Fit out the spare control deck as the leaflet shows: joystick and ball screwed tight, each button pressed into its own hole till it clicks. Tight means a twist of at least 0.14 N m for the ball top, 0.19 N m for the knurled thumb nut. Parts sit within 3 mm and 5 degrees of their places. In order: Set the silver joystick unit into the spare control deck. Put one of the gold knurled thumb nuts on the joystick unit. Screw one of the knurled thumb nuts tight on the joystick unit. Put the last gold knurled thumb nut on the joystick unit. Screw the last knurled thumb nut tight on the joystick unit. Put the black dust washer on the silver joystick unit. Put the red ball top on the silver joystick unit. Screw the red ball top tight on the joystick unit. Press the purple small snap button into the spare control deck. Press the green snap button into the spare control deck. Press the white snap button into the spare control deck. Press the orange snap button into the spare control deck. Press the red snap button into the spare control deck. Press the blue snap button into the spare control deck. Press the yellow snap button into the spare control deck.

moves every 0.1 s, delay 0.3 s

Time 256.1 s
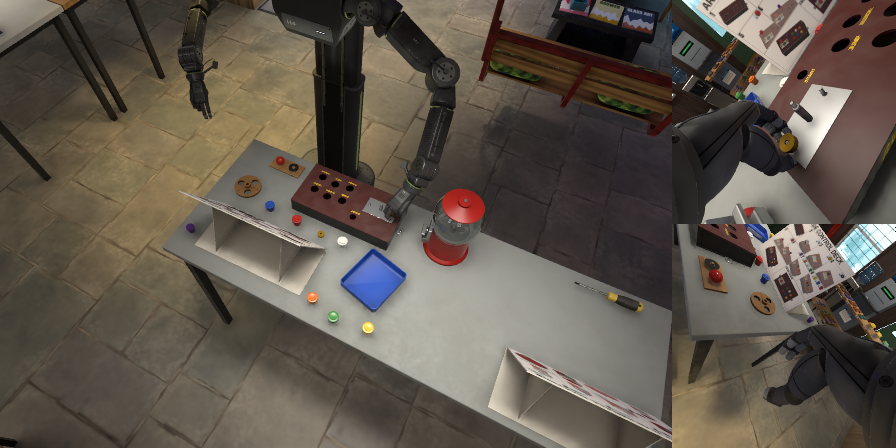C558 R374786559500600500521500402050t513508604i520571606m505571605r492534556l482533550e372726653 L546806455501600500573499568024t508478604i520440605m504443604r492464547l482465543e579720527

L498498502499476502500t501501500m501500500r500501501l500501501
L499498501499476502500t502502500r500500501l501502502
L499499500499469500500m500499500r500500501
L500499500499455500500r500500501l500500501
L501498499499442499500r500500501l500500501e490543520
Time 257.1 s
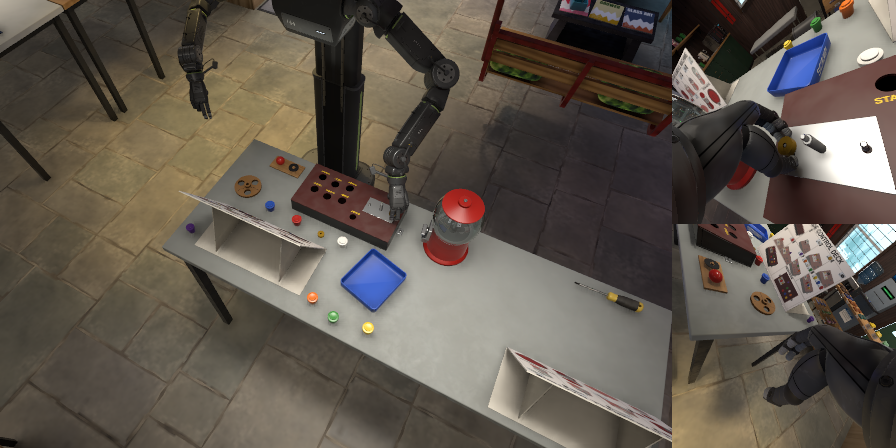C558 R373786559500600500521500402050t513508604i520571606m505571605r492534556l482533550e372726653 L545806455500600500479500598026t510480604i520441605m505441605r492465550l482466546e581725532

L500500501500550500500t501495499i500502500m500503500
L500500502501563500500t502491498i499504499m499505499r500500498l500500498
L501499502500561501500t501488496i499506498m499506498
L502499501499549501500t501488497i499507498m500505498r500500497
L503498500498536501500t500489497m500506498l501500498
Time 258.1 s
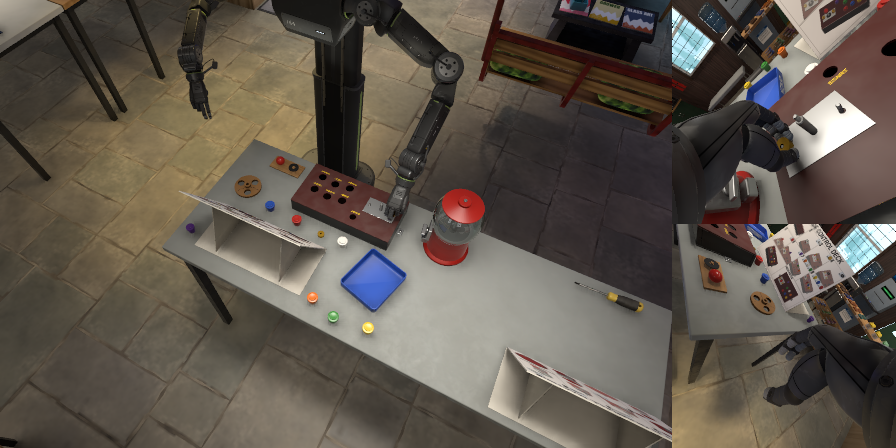C558 R373786559500600500521500402050t513508604i520571606m505571605r492534556l482533550e372726653 L544806456499600500546501589015t516473603i519448604m505443605r492466552l483467547e582715527

L503498498499548501500
L502498498499559502500
L501498499499563503500t492489496i499508498r499499499l500499499
L499498500499551503500
Li499511497m501503499
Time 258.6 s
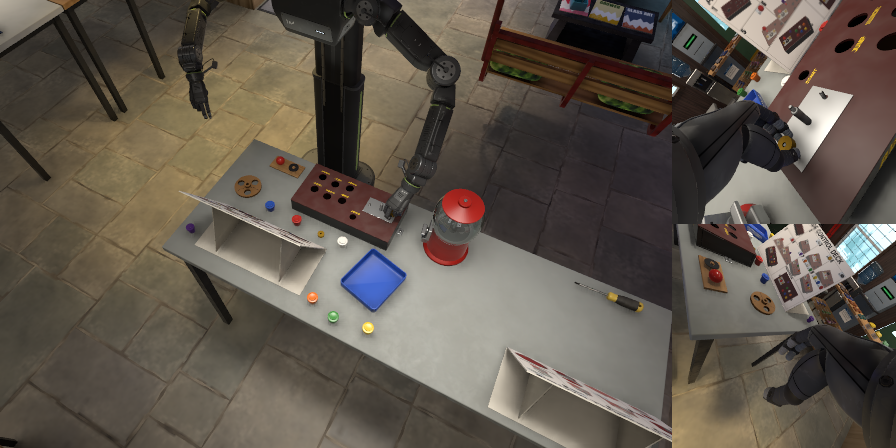C558 R373786559500600500521500402050t513508604i520571606m505571605r492534556l482533550e372726653 L546806455501600500579499561017t517473604i520445605m504444604r492466549l483467544e580718526

hold
L499498502500506501500t498489496r500499499l500499500
L499498502
hold
Lt500487496r500499499
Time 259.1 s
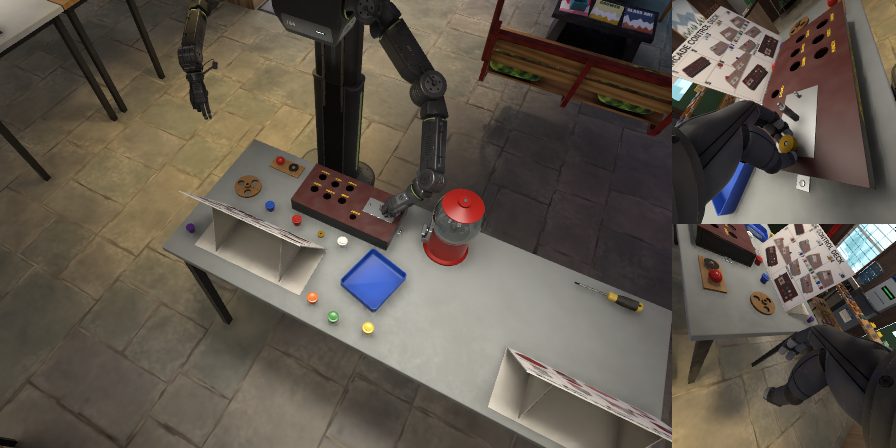C558 R374786558500600500521500402050t513508604i520571606m505571605r492534556l482533550e372726653 L546806455498600499599502514018t511475604i520444605m505445604r491465548l482466543e569727520

Lt500490497i499507498m500502499
Lt500496499i500502500m500501500
Lt499500500i500499500m500499500r500501500
Lt499501500i500498500
Lt499501500i500498500m500498500
Lt499502500i500497500m500497500
Lt499503500i500497500m500496500
Lm500499500
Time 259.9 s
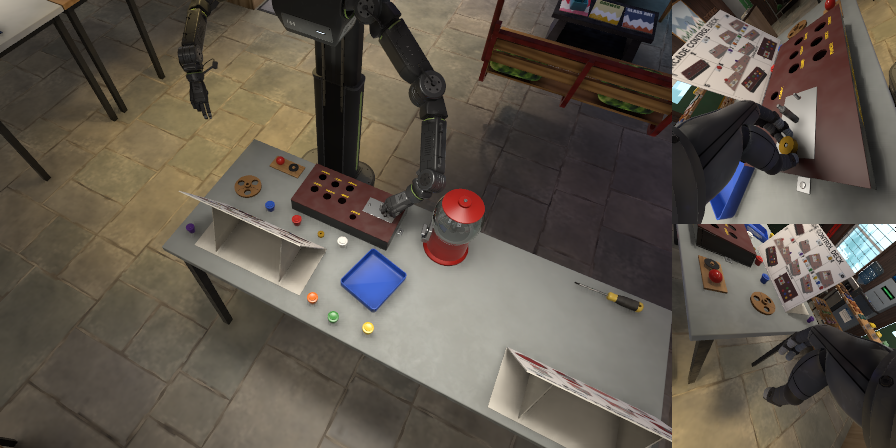C558 R374786559500600500521500402050t513508604i520571606m505571605r492534556l482533550e372726653 L546806455498600500599502513022t511478604i521443605m505443604r492465547l482465543e568727520

Lt500502500i500498500r500500501l500500501
Lt501502500m500500501
L501499501500498500500r500501505l500502504
L501500501500486499500t501501500i499499500m500499500r500501504l500501503
L501499502500471500500t501501500m500499500l501502503
L500499502500459500500r500500502l501501502
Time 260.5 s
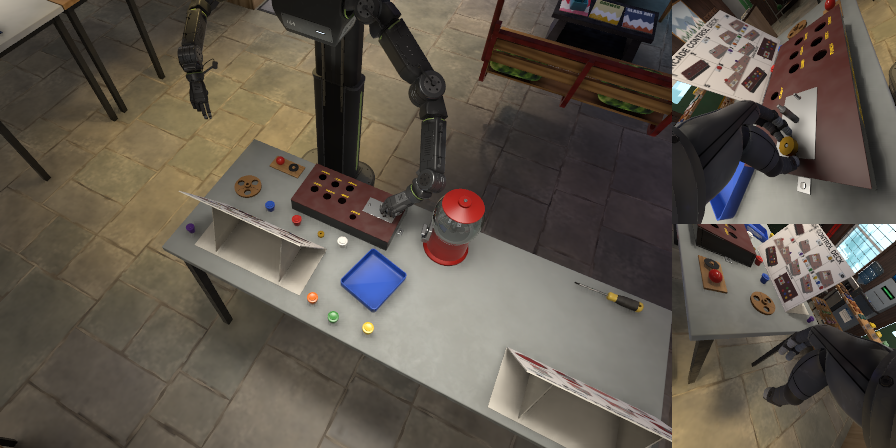C558 R373786559500600500521500402050t513508604i520571606m505571605r492534556l482533550e372726653 L546806455498600500599502513029t511481604i521439605m505440605r492465548l482465544e568727520

L500498503500453501500l501501502
L500498502499452500500r500500502
L499499501499452500500i500501500r500500503l500500502e519467501
L498498501499463501500t500496500i500505500m500505500r500500502
L498498502499480502500
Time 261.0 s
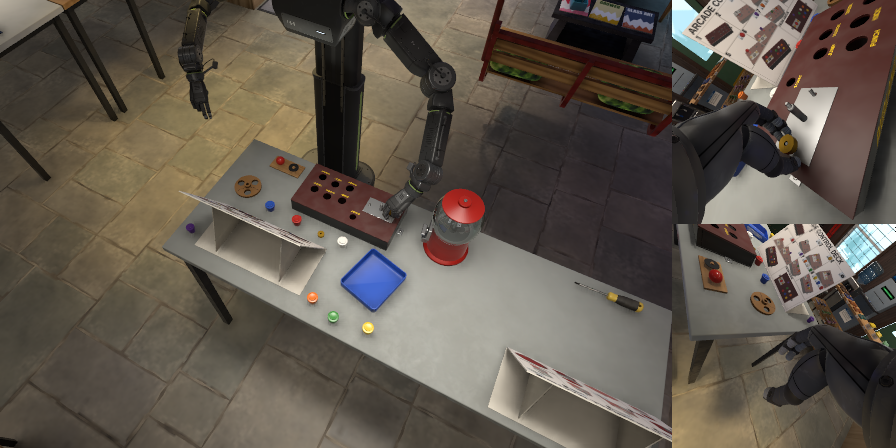C558 R374786559500600500521500402050t513508604i520571606m505571605r492534556l482533550e372726653 L546806455500600500586500552031t512482604i520439605m505439605r492466553l482468548e576724526

L499498502499495503500i500505500m500505500
L500499502499503502500t500497500i500505500m500505500
L500499502500511501500t500497500i500505500m500505500
L500499502500520500500i500501500m500501500
L500499502500528500500t500499500i500503499m500502499
